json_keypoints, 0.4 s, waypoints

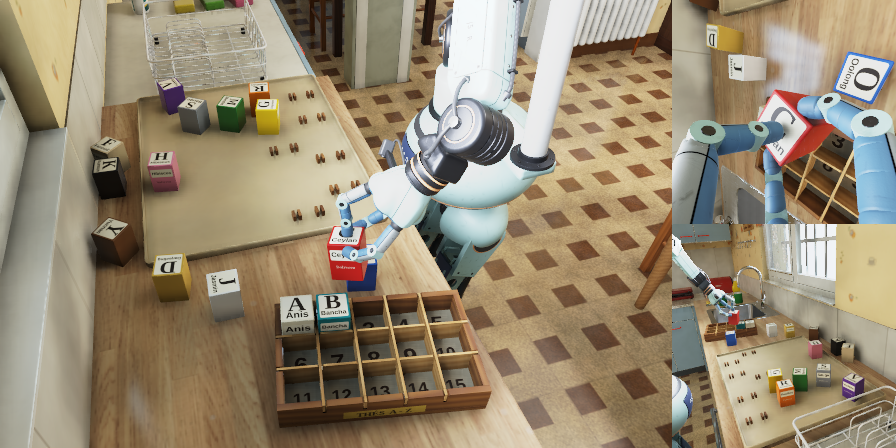R 384 411 171, 58 -21 -79, -67 43 -61, 31, tips 0 -9 137, 31 4 144, -30 4 144. Base. Camera 574 990 764, -20 -70 -68, -96 27 0
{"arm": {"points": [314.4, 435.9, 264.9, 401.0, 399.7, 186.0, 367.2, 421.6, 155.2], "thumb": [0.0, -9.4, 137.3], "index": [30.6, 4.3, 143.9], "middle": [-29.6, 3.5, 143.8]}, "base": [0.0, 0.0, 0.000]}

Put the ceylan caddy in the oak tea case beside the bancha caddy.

{"arm": {"points": [291.5, 467.5, 257.3, 379.0, 460.3, 173.6, 351.7, 468.5, 152.0], "thumb": [0.0, -7.5, 136.4], "index": [-5.4, -2.2, 126.9], "middle": [6.1, -2.9, 126.9]}, "base": [0.0, 0.2, 0.000]}
